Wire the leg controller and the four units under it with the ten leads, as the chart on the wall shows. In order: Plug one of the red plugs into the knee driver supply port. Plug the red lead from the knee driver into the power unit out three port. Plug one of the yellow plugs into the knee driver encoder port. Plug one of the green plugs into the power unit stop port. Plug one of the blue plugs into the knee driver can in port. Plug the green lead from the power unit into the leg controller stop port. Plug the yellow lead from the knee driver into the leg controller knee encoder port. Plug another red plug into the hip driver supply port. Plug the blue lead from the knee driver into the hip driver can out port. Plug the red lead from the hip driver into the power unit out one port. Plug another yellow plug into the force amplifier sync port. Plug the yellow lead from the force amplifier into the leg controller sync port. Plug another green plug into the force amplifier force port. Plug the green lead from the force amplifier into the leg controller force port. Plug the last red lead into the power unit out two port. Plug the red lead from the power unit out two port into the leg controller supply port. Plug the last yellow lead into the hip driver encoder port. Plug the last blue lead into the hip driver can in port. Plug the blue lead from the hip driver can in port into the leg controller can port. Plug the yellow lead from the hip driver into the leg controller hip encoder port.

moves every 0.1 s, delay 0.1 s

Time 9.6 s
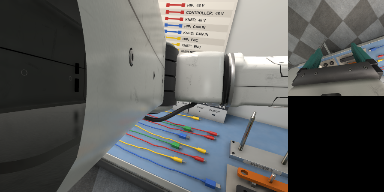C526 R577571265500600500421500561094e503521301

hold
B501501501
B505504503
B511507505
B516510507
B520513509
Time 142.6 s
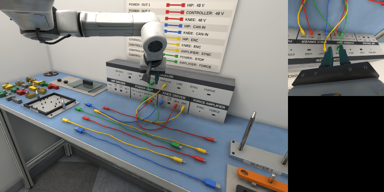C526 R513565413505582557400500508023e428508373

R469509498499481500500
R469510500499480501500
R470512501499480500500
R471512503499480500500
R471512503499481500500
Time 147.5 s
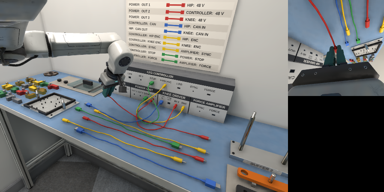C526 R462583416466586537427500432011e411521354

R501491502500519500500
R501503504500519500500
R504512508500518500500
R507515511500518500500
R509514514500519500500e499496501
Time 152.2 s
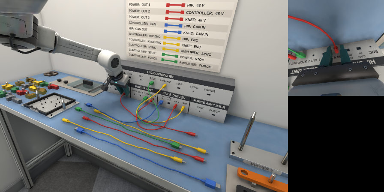C526 R481596447523586545411500545027e417512364

R499494499
R497486497500499500500
R493481494500495500500
R488483490500489500500
R485488486500484500500e487487494
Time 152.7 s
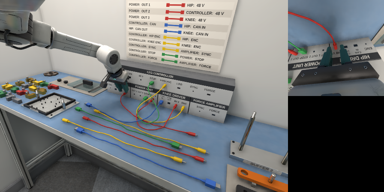C526 R479591445521586546408500540027e414510363

R483492485500482500500e489491494
R481493485499481500500e489495492
R481494485499481500500e489498491
R480493485500481500500
R480493485500481501500
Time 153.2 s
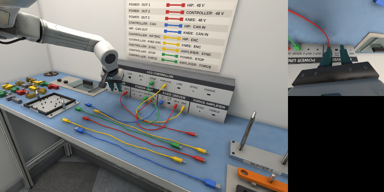C526 R470587437505586550400501509027e408506358

R480492486500481501500
R480491487500481500500
R480490488500481500500e493497494
R480489489500481500500
R480488490500481500500
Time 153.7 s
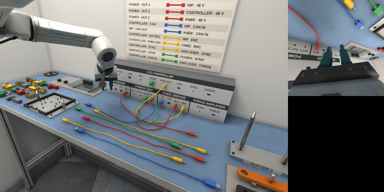C526 R459582430488586549403501475027e404506354

R479488491499481500500
R478492492499481501500
R477498492500481501500e498502497
R478505492500481500500e499505497
R480512492500481500500e501509498
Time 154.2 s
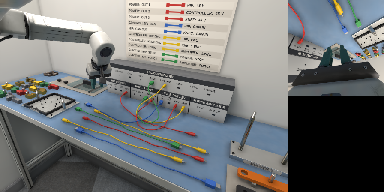C526 R448579425472586542418500443027e402506351

R484517493500481500500
R486519494500481500500
R487519494500483500500
R489518495500485500500
R492513496500490501500
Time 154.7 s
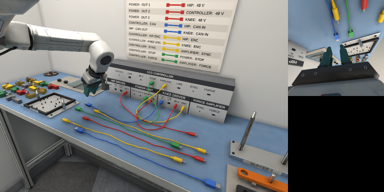C526 R440588421460587530440501420027e403513350

hold
R498501499500499500500
hold
hold
R501509500
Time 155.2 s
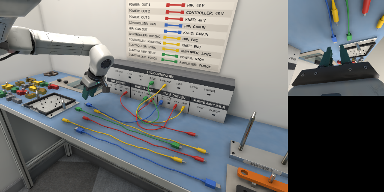C526 R438590421458586528446501416027e404516350

R501519501e506507502
R501525501
R501523501500501500500
R501518500
R501510500
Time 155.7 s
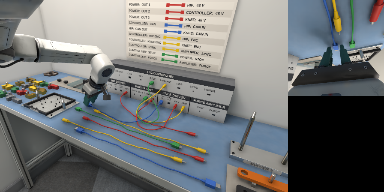C526 R439600421458586528445500416027e407520350

R501505500
hold
hold
R500499500500500500473
hold
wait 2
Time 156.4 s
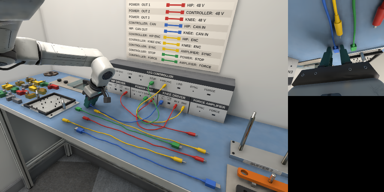C526 R439602421458586528445500416025e408522350

hold
hold
R500498500
R500491500500501500500
R501482500500503500500
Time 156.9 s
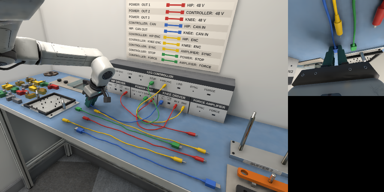C526 R439601421458586528445500417016e408521350

R503477500500508500500e490484499
R505477500500514500500e488480498
R507477500500518500500
R510478500500519500500
R514481499500520500500
